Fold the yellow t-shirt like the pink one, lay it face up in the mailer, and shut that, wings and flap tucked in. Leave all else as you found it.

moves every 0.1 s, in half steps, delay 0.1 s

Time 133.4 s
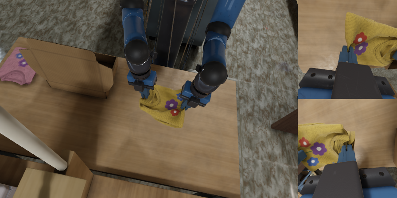C560 R515674353520598494407521530003e498634435 L553674342488599504406487531004e586639412

hold
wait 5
R500488500
R501478502
R503476500
R503478500
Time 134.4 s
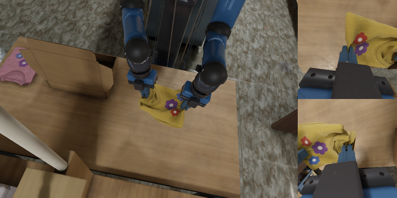C560 R516671353520598494407521530003e498634434 L553674342488599504406487531004e586639412

R502486499
hold
hold
hold
hold
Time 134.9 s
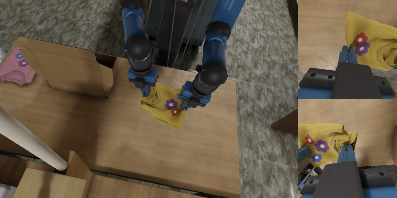C560 R516669353520598494407521530003e498634433 L553674342488599504406487531004e586639412

hold
B496499500
B486496500
B472493500
B460489500
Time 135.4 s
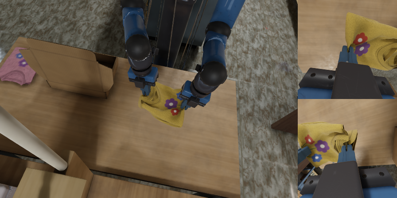C560 R516670355520598494407520530003e498634436 L553675344488599505406487531004e586639415

B451487500
B446486500
B446486500
B452487500
B462490500
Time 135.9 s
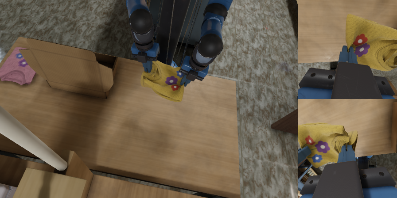C560 R518668384520598493407521530003e500634463 L555673374488599504406487531004e588639442

B474493500
B488496500
B498496501
B501490502
B501481504
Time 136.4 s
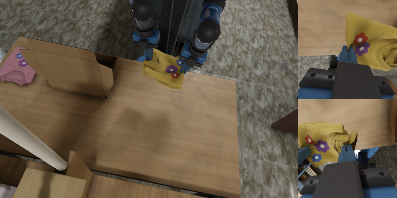C560 R518669397519598493407521530003e500634476 L556674386487599504406487531004e588639455

B500472506
B500464508
B500457510
B501451511
B501447512
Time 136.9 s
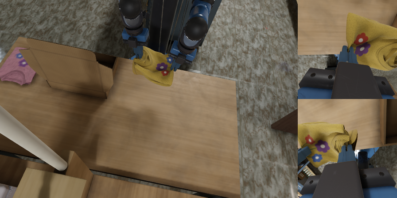C560 R506669400520598494406520528003e485634480 L543674390487599504405487528004e574639461

B502443513
B502441514
B502440514
R498498504 B502440514
B502441513
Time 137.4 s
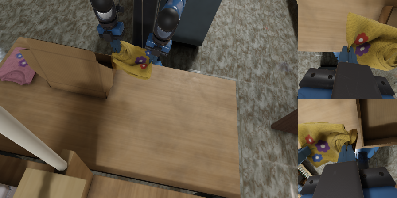C560 R479669407520598495405521523003e451634486 L517674399487599503404487523004e540639473

B501444513
B501448512
B501453511
B501459509
B501466508
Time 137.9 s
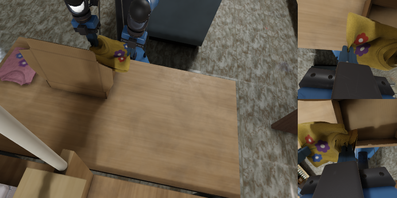C560 R456669412520598496404521518003e426634489 L494674406487599502403487519004e516639480

B501474506
B500483504
B500491502
hold
hold
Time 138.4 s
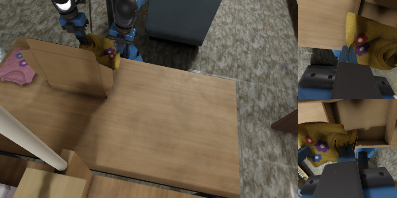C560 R447669413521598497404521516003e418634490 L486674408487599502402487517004e508639482

hold
hold
hold
hold
hold
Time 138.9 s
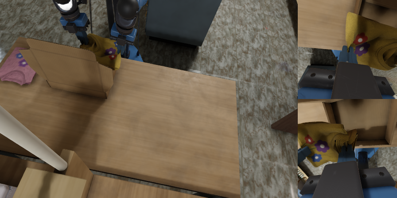C560 R448669413520598497404521516003e418634490 L487674408487599502402487517004e508639482

hold
hold
hold
hold
hold
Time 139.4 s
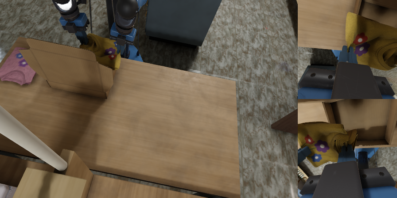C560 R448669413520598497404520516003e418634490 L487674408487599502402487517004e508639482

R486500498 L486500498
R472502495 L472502495
R467504494 L467502494
R467504494 L467502494
R467506494 L467504494
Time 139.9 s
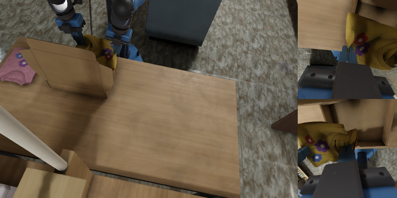C560 R442670412520598497404521516003e416634490 L481674407487599502402487517004e506638480

R464508494 L465506496
R462508495 L462508495
R459510495 L462508495
R459514495 L459510495
R460516496 L460512496
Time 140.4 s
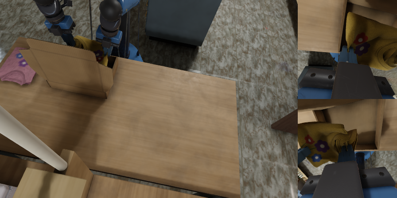C560 R432672410520598497404521516003e412634490 L471677405487599502402487517004e502636478

R462518498 L462514498
R464522501 L464518501
R464528504 L464522504
R465532506 L465526506
R467540506 L467532506
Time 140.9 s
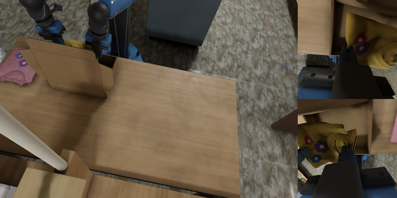C560 R421679410520598497404521516003e408635491 L460682405487599502402487517004e498635477

R470546507500500503500 L470536507
R478546504 L479536505
R488542504 L490536503
R498538501 L498532501
R504534499 L504528499
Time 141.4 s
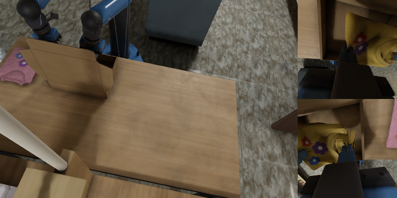C560 R415691412519598497403520517003e407636493 L454692406487599502402487517004e497635477

R509530499 L509526499
R512528499 L512524499
R513526498 L512522499
R512522499 L512522499
R508520501 L510520500
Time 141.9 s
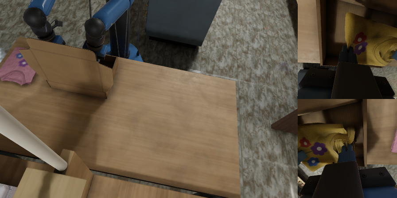C560 R418700411519598497403520517003e408636493 L457700406487599502402487517004e498635477

R507518500 L509518499
R507516500 L507516500
R506514498 L506512498
R504512499 L504512499
R504510499 L504512499
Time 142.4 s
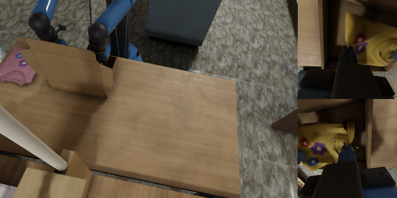C560 R420705411519598497403520517003e408635492 L459704405487599502402487517004e498635477

R504510499 L504510499
R504508499 L504508499
R504508499 L504508499
R504508499 L504508499
L503504500
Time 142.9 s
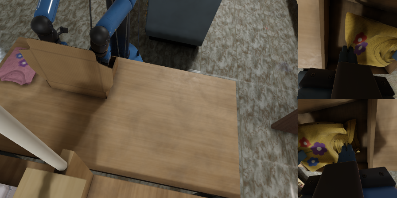C560 R421707411519598497403520517003e409635491 L460707405487599502402487517004e498635476

hold
hold
hold
hold
L501498502
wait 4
R501504502 L503504500
R503508500 L504510499
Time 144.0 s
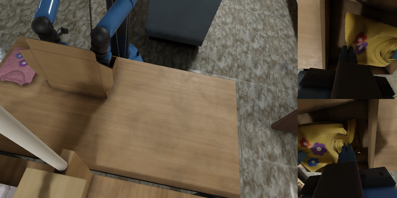C560 R421708411519598497403520517003e409635491 L460708405487599502402487517004e499636477

R504512499 L504512499
R504512499 L506512498
R504514499 L507514500
R504516499499502498500 L507516500
R503518500 L506518498
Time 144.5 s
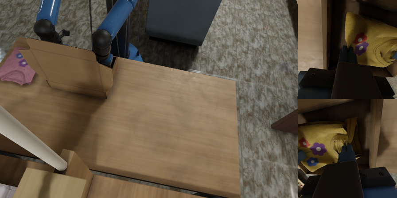C560 R423712410519598496403520517003e409634490 L462712405487599502402487517004e499635476

R503520500 L506520498
R503520500 L506520498
R502518499 L506520501
R502518499 L506520501
R501518502 L504518499
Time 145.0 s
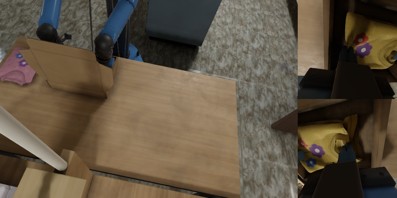C560 R423717410520598496404520517003e409633488 L463717405487599502402487517004e499635474

R501516502 L503514500
R500512500 L503512500
R500510500 L502510499
R500508500 L502510499
R500508500 L500508500
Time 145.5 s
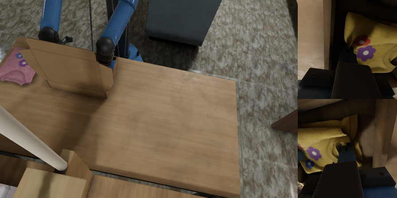C560 R423721410520598496404520517003e410632486 L464721405487599502402487517004e499633473

R500506500 L501506502
R500504500
L500502500
hold
hold
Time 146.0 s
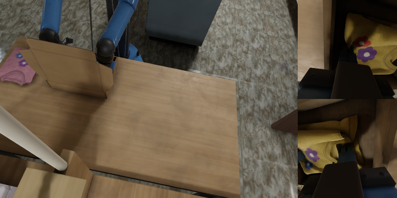C560 R423722410520598496404520517003e410632485 L464722405487599502402487517004e498633472

R501500502502500499500
hold
hold
hold
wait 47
R497500500501500504510 L500500500499500496510
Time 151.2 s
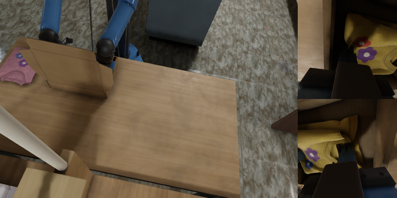C560 R424722410521598497404521517003e410631485 L464722405487599502402487517004e498633472

R494500502503500510511 L501500502500500493505
R494500502501500512500 L503500500500500493500
R496500501501498512518 L503500500498500494510
R496500501503498510500 L502500499498500494500
R494498499503500510512 L503500500498500494505
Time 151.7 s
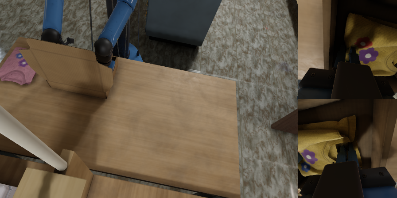C560 R422723411512599498402512517021e411631484 L465722405493600501402493517009e497633472

R496500501503500510500 L503500500498500494500
R497500502503500510500 L503500500500500493500
R497500502501500509500 L502498499
R496500501502500506500 L502498499499500496500
R497498500501500504500 L502498499499500496500
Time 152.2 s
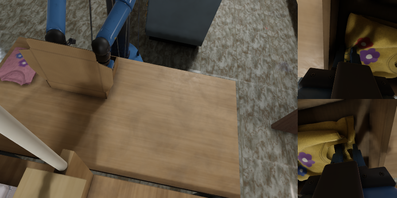C560 R421723411503600500401503517028e413630483 L465722405498600501401498517019e496633472

R498496501501500504500 L502498499499500496500
R498496501 L502496499
R500492500 L501492502
R500486500 L501488502
R498482501 L503484500
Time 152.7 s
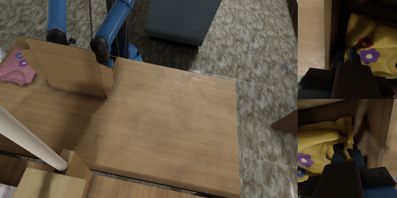C560 R421721411500600501401500517028e413630483 L466721404501600500401501517019e496633472

R498480501 L503480500
R498478501 L501478502
R498476501 L500476500
R500476503 L500476500
R500476503 L501476502
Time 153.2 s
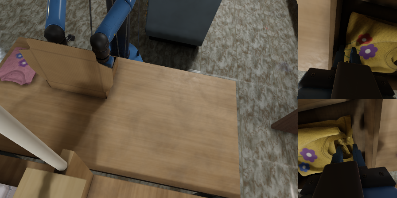C560 R420715411500600501401500517028e413633487 L466715404500600500401500517019e497634475

R501474504 L501476504
R501472509 L501474509
R500472514 L501470512
R500470517 L499468513
R502468520 L499468516
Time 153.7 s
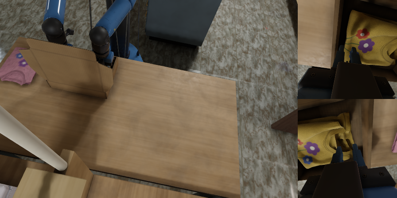C560 R420708413500600500401500517028e412635491 L467708406500600500401500517019e498636478

R504466522 L500466517
R502468520 L500468517
R502480513 L501480512
hold
hold
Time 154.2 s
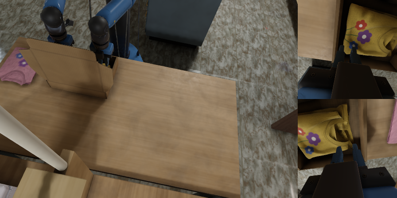C560 R421700418500600500401500517028e412638497 L466700410500600500401500517019e500638482

R500500497
hold
hold
R501498502
hold
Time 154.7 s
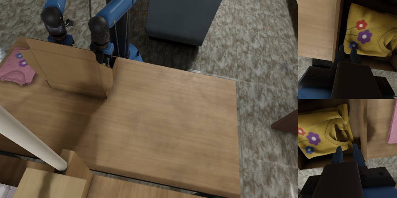C560 R421700418500600501401500517028e412637497 L467700410501600500401501517019e500638482

hold
hold
R499500496500488500506 L498500497500512500507
R499500491500476500512 L498500494500524500514
R499500491500472500500 L498500494500528500500
R498500494500472500518 L498500494500528500521
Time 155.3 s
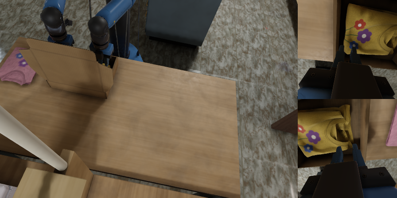C560 R421700417500600501400500505028e412637495 L466700409501600500404501529019e499638481

R498500494500472500500 L498500494500528500500
R500502493498472501506 L498500494500528500518
R500502493498472501500 L498502494500528500500
R501502494500472500506 L498504497500528500507
R501502494500472500500 L498504497500528500500
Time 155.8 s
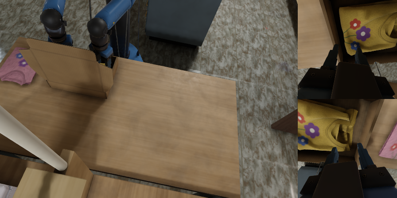C560 R421701415500600500402500478058e412636494 L466701407501600500415500553052e499637480

R501504494500472500506 L498502497500528500507
R501504494500472500500 L499502496500528500500
R501504494500472500506 L499504496498528501507
R501504494500472500500 L498504497498528501500
R502504496500472500506 L498504497500528500506
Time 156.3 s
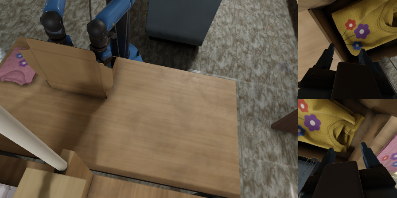C560 R421702413500600501411500455070e413635492 L465702406500600500431500572067e498636479

R502504496500472500500 L498504497500528500500
R502504496500472500506 L499504498500528500507
R502504496500472500500 L499504498500528500500
R503506498500472500506 L498504497500528500507
R503506498500474500500 L499506498500528500500
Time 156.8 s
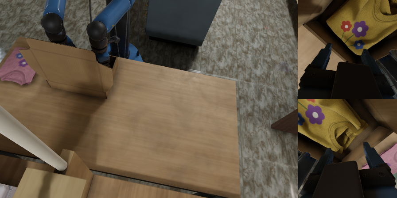C560 R421704412500600501428500430088e413634490 L465704405500600500456500590086e498636478

R503506498500474500506 L499506498500528500507
R503506498498472501500 L499506498500528500500
R503506498498472501500 L497506500500528500500
R504506499500474500500 L497506500500526500500
R509508499500476500500 L496508501500524500500
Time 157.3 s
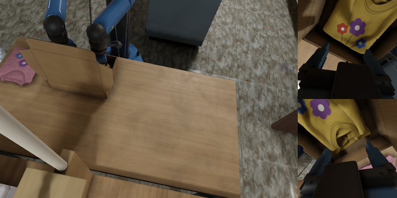C560 R422706411499600500449500414094e414634489 L464705405500600500482500598094e497635477

R510512497500476500500 L491512501500524500500
R513514498500476500500 L490514503500522500500
R513514498500476500500 L490514503500522500500
R512514499500476500500 L490514503500524500500
R509514499500478500500 L492514503500524500500
